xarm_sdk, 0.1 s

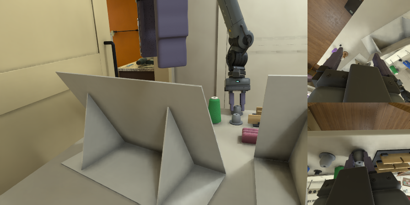R -114 -531 25, 14 34 -93, -92 38 0, 31. L 319 -26 330, 0 0 -100, 0 -100 0, 94. Base. Camera 382 242 355, -18 -93 -31, -98 21 -6
right.set_servo_cartesian([-114.2, -531.5, 25.4, -179.8, 21.8, -112.5])
right.set_gripper_position(276)
left.set_servo_cartesian([319.2, -25.5, 330.2, -180.0, 0.0, 0.0])
left.set_gripper_position(850)
base.move(0.0, 0.0, 0.0)

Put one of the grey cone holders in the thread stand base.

right.set_servo_cartesian([-113.2, -531.3, 48.4, -179.8, 21.8, -112.5])
right.set_gripper_position(0)
left.set_servo_cartesian([319.3, -25.7, 330.2, -180.0, 0.0, 0.0])
base.move(-0.1, 0.1, 0.0)
